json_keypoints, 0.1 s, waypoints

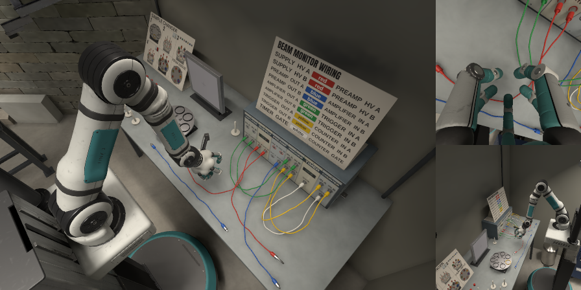R 485 28 113, 45 1 -89, -41 -89 -21, 42, tips 0 -29 147, 28 -9 146, 17 24 147, -17 23 146, -28 -9 147. Base. Camera 186 -435 1064, 34 46 -82, 74 -67 -7
{"arm": {"points": [430.9, 27.2, 220.5, 497.7, 55.6, 120.0, 472.3, 0.2, 106.8], "thumb": [0.0, -28.9, 146.8], "index": [27.7, -9.2, 146.4], "middle": [17.2, 23.7, 146.7], "ring": [-17.5, 23.4, 146.4], "little": [-27.8, -8.7, 146.5]}, "base": [0.0, 0.0, 0.000]}

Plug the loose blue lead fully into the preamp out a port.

{"arm": {"points": [423.1, 11.1, 218.3, 494.3, 24.8, 117.6, 456.1, -23.7, 103.8], "thumb": [0.0, -29.0, 146.8], "index": [27.8, -9.2, 146.4], "middle": [17.3, 23.8, 146.7], "ring": [-18.1, 23.8, 145.9], "little": [-27.6, -8.8, 146.6]}}
